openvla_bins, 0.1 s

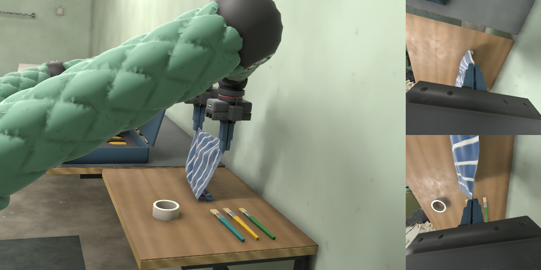R 57 27 1214, -10 96 25, 90 -1 43, 2. L -16 -27 1406, -11 96 24, 94 2 35, 2. Camera 476, 11 -96 -24

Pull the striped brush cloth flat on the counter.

131 128 130 128 128 128 8 131 128 130 128 128 128 8
